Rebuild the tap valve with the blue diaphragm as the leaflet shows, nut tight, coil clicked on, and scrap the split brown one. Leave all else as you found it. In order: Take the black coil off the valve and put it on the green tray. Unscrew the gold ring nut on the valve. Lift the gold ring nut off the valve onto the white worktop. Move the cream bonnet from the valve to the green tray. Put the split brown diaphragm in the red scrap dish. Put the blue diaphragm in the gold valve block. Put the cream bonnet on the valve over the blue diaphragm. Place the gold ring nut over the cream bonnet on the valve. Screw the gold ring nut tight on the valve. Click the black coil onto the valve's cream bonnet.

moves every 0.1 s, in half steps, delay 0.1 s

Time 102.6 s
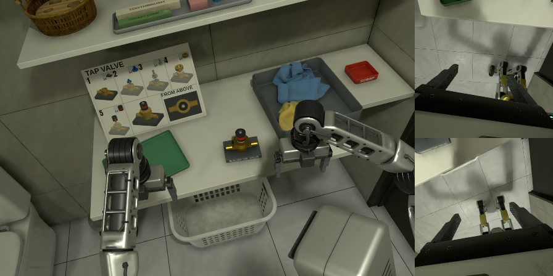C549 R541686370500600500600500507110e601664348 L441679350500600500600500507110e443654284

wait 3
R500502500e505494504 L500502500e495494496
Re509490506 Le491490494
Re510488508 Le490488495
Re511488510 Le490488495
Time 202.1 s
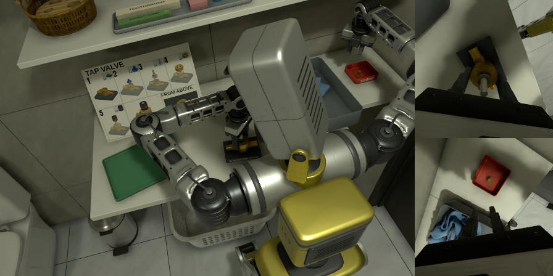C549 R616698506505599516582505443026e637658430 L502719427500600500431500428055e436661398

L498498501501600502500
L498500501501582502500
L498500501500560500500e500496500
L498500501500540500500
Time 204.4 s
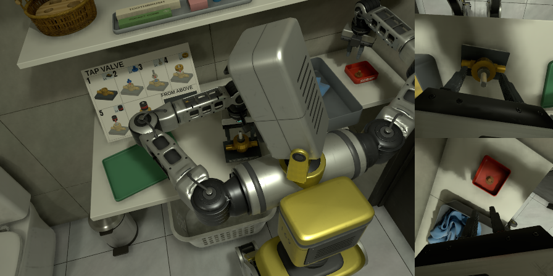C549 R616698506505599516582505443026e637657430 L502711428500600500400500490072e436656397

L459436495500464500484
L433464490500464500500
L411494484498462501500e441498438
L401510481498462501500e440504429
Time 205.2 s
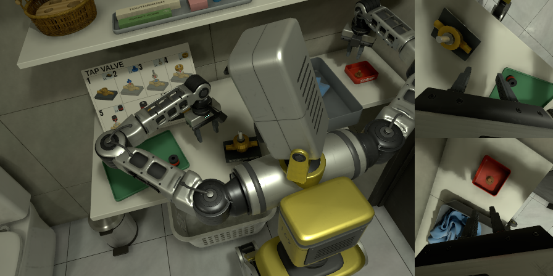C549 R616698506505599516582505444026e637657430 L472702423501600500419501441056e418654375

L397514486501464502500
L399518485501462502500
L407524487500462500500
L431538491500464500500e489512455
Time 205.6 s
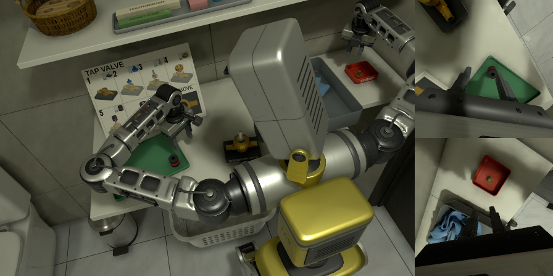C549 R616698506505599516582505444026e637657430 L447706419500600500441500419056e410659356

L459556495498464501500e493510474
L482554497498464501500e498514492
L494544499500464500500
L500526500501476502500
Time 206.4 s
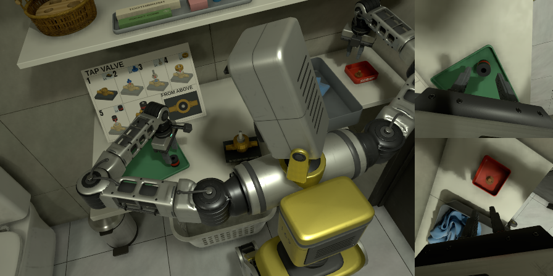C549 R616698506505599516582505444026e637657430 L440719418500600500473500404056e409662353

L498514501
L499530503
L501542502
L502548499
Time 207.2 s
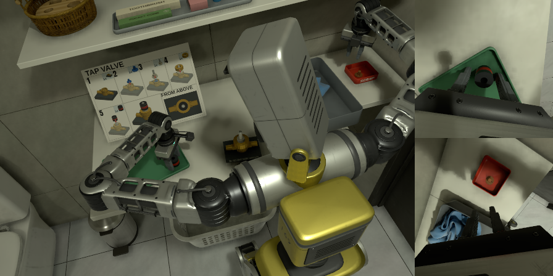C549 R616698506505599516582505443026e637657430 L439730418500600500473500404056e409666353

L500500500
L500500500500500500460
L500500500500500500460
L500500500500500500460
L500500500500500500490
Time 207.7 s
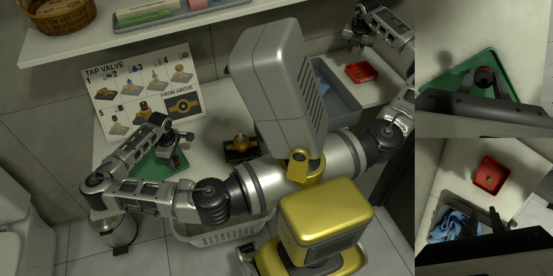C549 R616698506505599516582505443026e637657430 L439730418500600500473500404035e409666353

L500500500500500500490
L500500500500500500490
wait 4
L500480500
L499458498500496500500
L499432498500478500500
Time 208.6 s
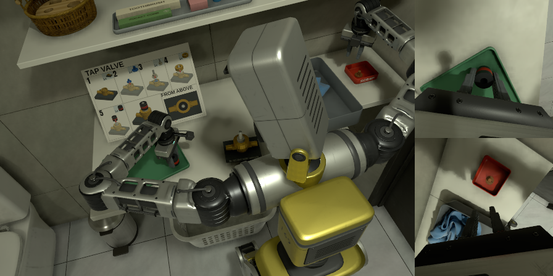C549 R616698506505599516582505443026e637657430 L439727418500600500473500404036e409666353

Re500502500 L503416501500460500500e500470500
L518410503499450498500e504468514
L540416508499448498500e508468528
L568442512500448500500e513470544
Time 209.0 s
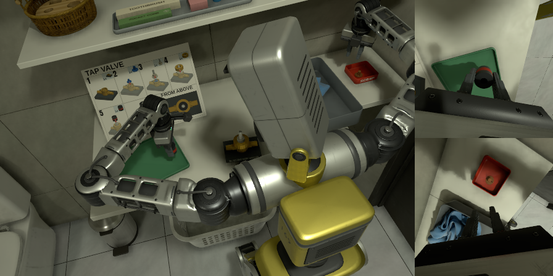C549 R616698506505599516582505443026e637657430 L443708419500600500508500400036e410659355

L591466515500448500500
L604476516500448500500
L606480519499448498500
L605482518499446498500
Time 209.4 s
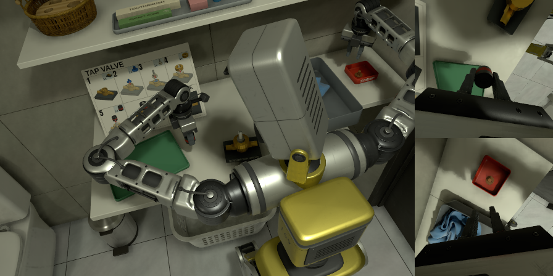C549 R616698506505599516582505444026e637658430 L465701422500600500545500411036e416654370

L604482516499446498500
L603480514500448500500e554466573
L603480514502448499500
L597484513502446499500
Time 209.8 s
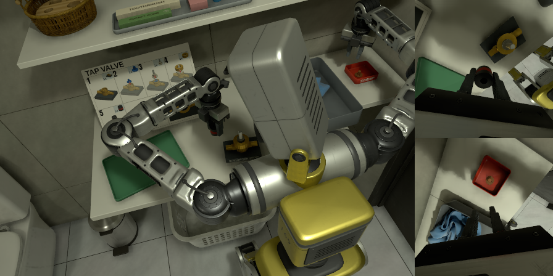C549 R616698506505599516582505444026e637657430 L484698425499600500572500431036e424649383

L587490512499446498500
L563504511500448500500
L539522506502452499500
L517528501501468497500
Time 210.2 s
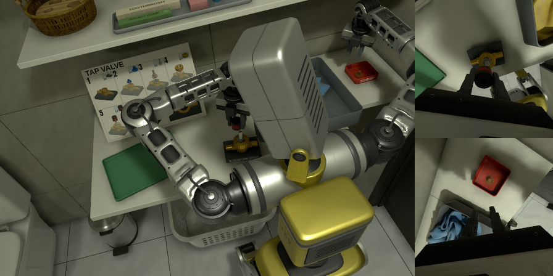C549 R616698506505599516582505443026e637657430 L501697428499600500593501464036e436644394

L504522500
L500510500
hold
hold
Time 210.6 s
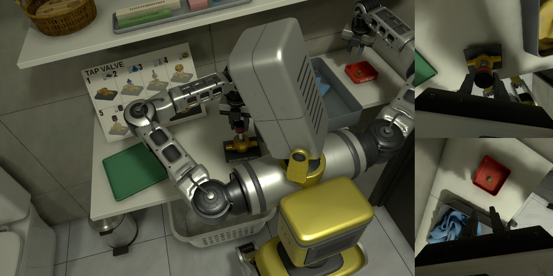C549 R616698506505599516582505444026e637657430 L502701428500600500596500473036e437646396

L500502500
L500506500
L500508500
L500510500
L502510499
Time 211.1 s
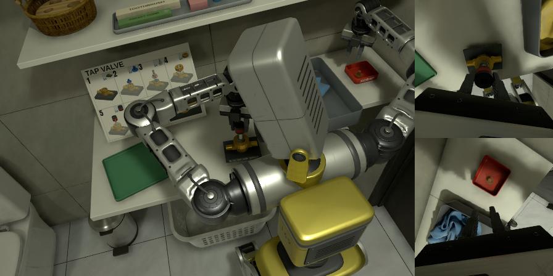C549 R616698506505599516582505444026e637657430 L502703428500600500596500473036e437647396

L502510499
L502510499
L501510497
L501510497e502494499
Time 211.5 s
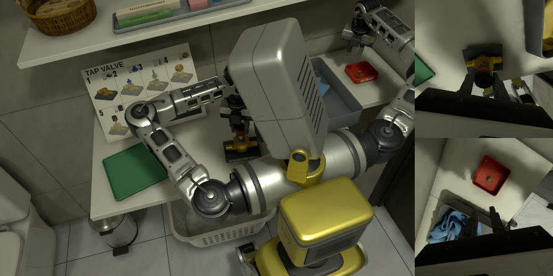C549 R616698506505599516582505444026e637657430 L502705427500600500596500473036e437648396

L500510500e499496498
L500508500e501504502
L500510500500500500500
L500510500
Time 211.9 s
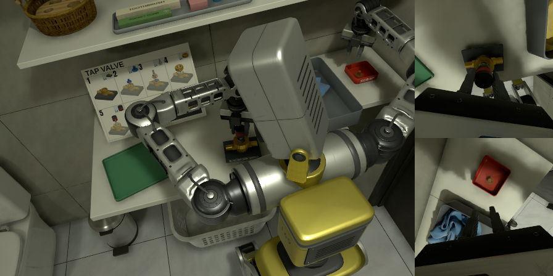C549 R616698506505599516582505443026e637657430 L502707427500600500596500473036e437648396

L500510500
L500510500
L500510500
L500510500
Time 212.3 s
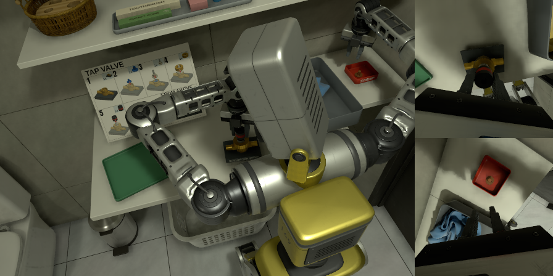C549 R616698506505599516582505444026e637657430 L502709427500600500596500473036e437650396

L500512500
L500512500
L500510500
L500510500
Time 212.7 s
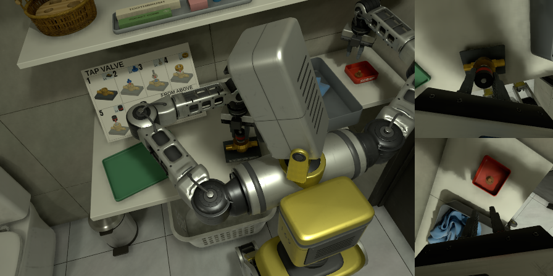C549 R616698506505599516582505443026e637657430 L502712427500600500596500473036e437651397

L500510500
L502510499
hold
L500500500
hold
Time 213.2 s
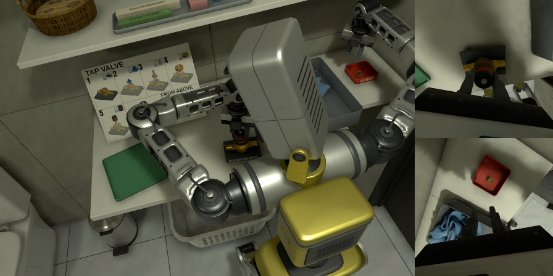C549 R616698506505599516582505444026e637657430 L502712428500600500596500473036e437651397

hold
hold
hold
hold
hold
L500498500
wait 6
L500498500500500500521
hold
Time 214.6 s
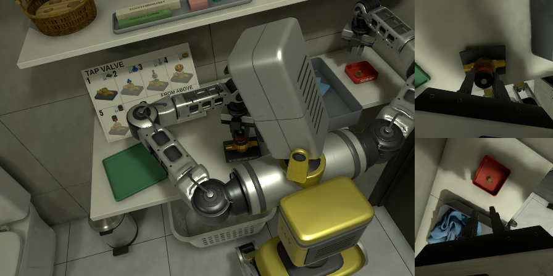C549 R616698506505599516582505444026e637657430 L502712428500600500596500473036e437651397

hold
hold
L500492500
L500476500
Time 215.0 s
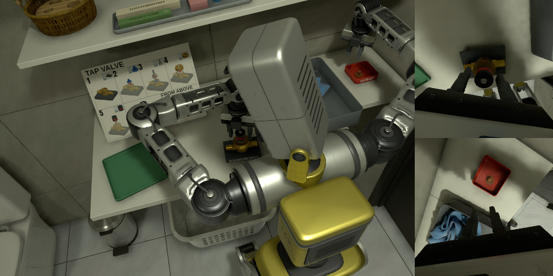C549 R616698506505599516582505444026e637657430 L502712428500600500596500473057e437651397

L500456500
L498436501
L486432492500500500524
L464442475
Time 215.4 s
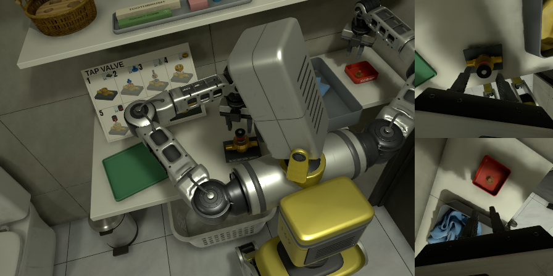C549 R616698506505599516582505443026e637657430 L502701428500600500596500473057e437647396

L443460460
L427476451e440494433
L424488448e437500424
L426496449
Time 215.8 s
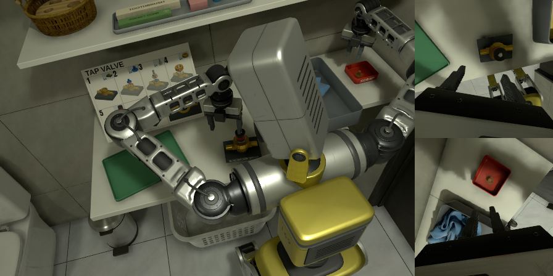C549 R616698506505599516582505444026e637657430 L487693417500600501596500473081e424644381

L438498461
L455498473
L474498485
L490500495
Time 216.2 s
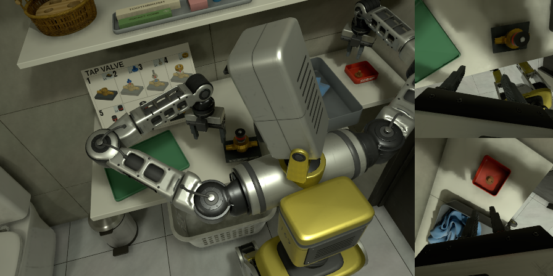C549 R616698506505599516582505444026e637657430 L476692411500600500596500473081e417646370

hold
hold
L500500500
hold
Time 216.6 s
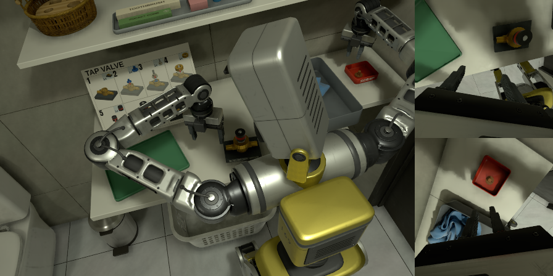C549 R616698506505599516582505443026e637657430 L476692411500600500596500473081e417646370

hold
hold
hold
hold
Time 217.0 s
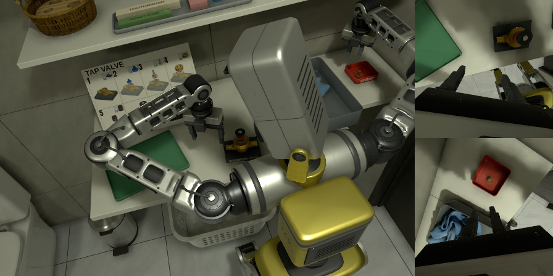C549 R616698506505599516582505443026e637657430 L476692411500600500596500473081e417646370

done
